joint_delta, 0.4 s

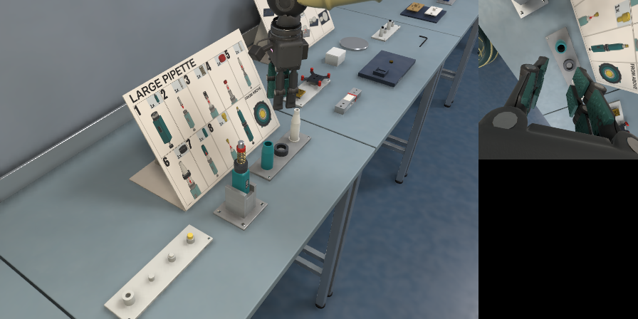R joints 138 38 32 83 -50 -75 -27, 827 -386 1019, 0 0 -100, 74 -67 0, 40. Torso joints 513. Camera 418 377 1554, 43 -63 -65, -82 -57 0

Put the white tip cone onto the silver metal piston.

R478541479457477501435500
